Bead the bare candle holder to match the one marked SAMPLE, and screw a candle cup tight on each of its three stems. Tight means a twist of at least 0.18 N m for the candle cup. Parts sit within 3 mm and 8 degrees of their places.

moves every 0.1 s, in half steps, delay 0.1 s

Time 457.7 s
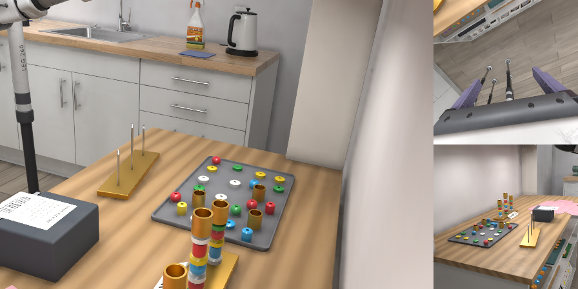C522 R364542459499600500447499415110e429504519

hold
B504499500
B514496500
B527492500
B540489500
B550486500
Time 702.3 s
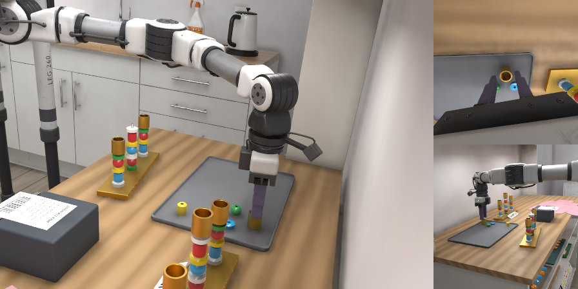C522 R527605413500600500485500401037e473538485

R500524500
R500514500
R500506500
hold
R500502500500500500480
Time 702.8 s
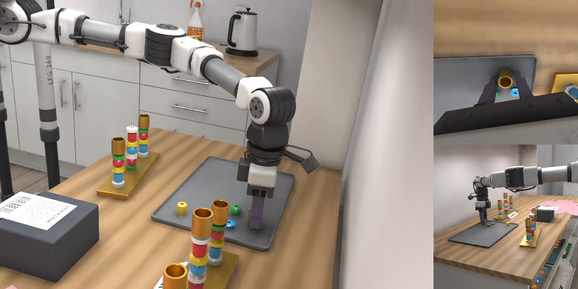C522 R527609413500600500486500401037e473539484

hold
hold
hold
hold
hold
R500486500
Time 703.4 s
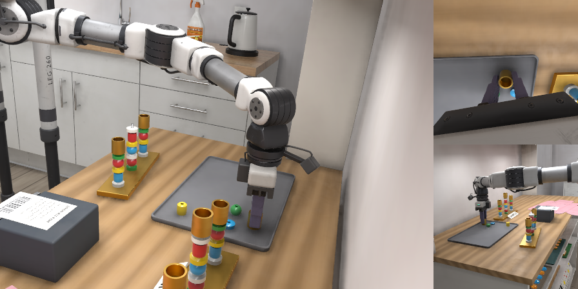C522 R527610413500600500486500401027e473540484

R498472501500496500500
R493452504500478500500
R485438510500458500500
R465436524500446500500
R445444537500440500500e499472576
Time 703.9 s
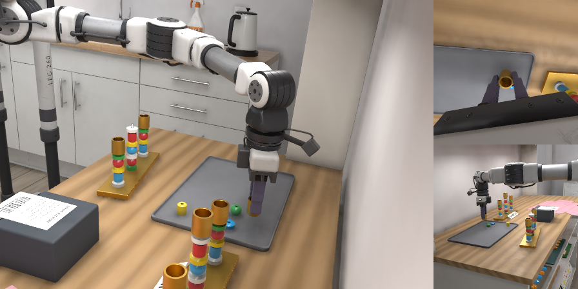C522 R525599414500600500507500400027e473533491

R431456549500432500500e496478587
R426464552501428502500e490478585
R423464552499424503500e487474580
R421468551499420503500e484478575
R423466552500416500500e481476572
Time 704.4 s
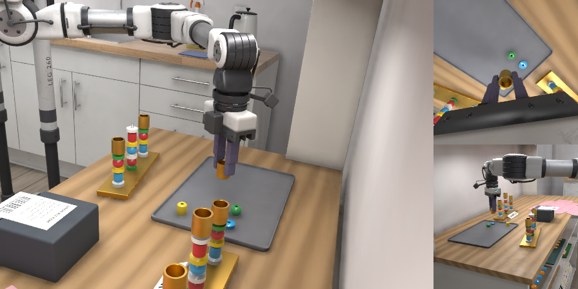C522 R506587427500600500567500426027e470526513

R423468552500414500500
R423468552499414503500
R423466552499414503500
R423466552501412502500
R423466552500414500500
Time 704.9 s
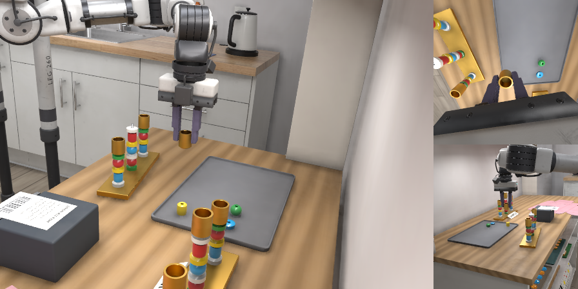C522 R486578441500600500600500496027e463518531

R423466552500416500500
R425468551498418501500
R429470546498422501500
R436472542501424502500
R449476535501428502500
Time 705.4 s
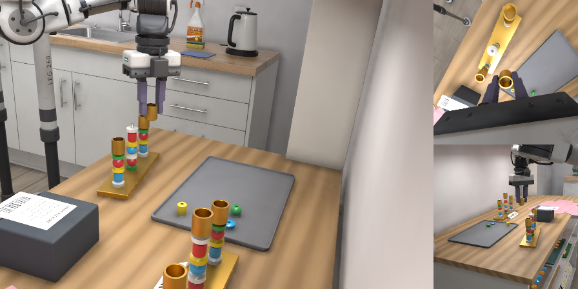C522 R466570455501600500575500566027e451507546

R460482527498434501500
R473488517498442501500
R484492509500450500500e490496510
R493496504501470502500e504518507
R496498502e509526504
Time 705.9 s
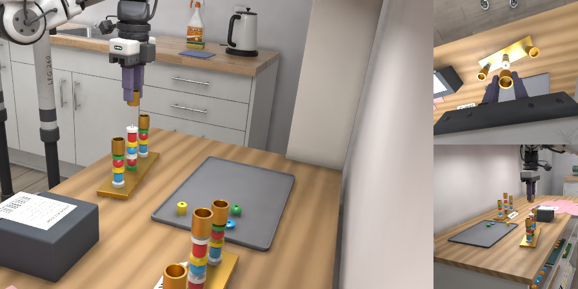C522 R458566460500600500530500595027e446504550

Re505516502
hold
hold
hold
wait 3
R500514500
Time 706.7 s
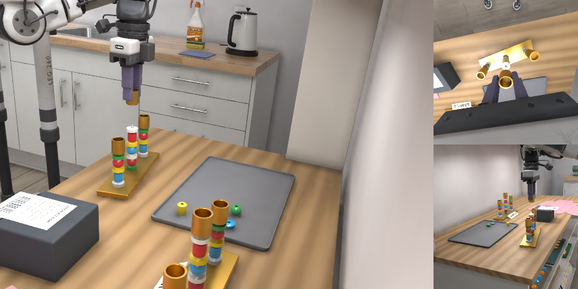C522 R458566460499600500529500596027e446506550

R500528500
R500540500
R500544500499500498500
R500538500
R500528500
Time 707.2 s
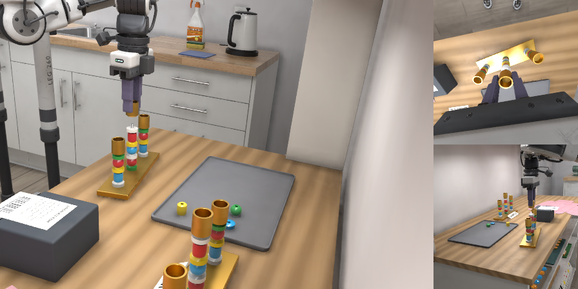C522 R458575460500600500529500596027e448510551

R500520500
R500514500
R498508501
hold
hold
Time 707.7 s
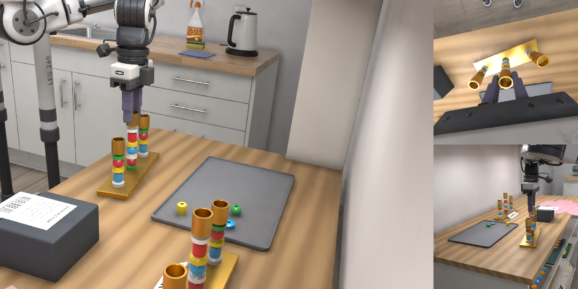C522 R458579461500600499528500596027e448511551

R500502500500544500500
R500502500500590500500
R500502500500608500500
R500502500500608500500
R500502500502608499500e508530498
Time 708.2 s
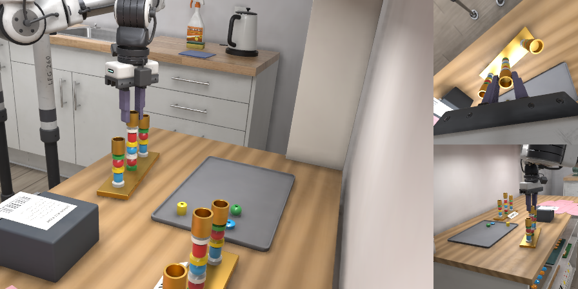C522 R458579461500600499579500562027e449516551

R499502498502610499500
R499502498501610502500
R499502498501610502500
R499502498502610499500
R499502498502610499500
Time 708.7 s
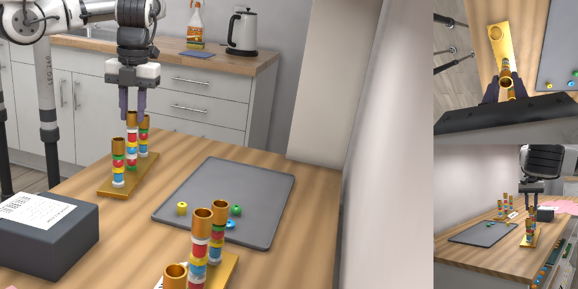C522 R458579461500600499594500466027e451523551

R499502498501610502500
R499502498501610502500
R499502498501608502500
R499502498501608502500
R499502498503610501500
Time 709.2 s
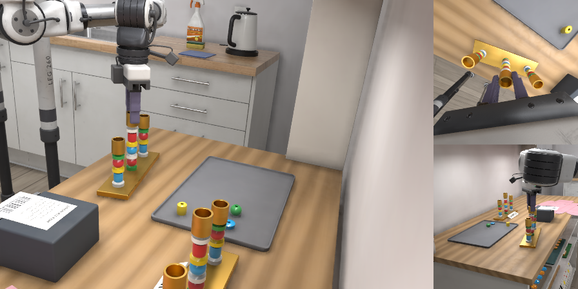C522 R458579461500600499522499403027e451528551

R497502499503610501500e506522494
R497502499503610501500
R497502499503610501500
R497502499503610501500
R497502499503602501515
